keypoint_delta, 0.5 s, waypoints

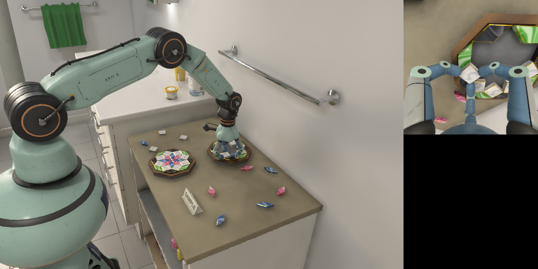R 96 706 1027, 0 100 0, 77 0 63, 33, tips 0 -27 132, 21 11 132, -20 12 132. Base. Camera 732, 0 51 86, 100 1 0

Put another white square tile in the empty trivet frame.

R500498500496500497504500503t500498500i502501500m498501500 B500500500
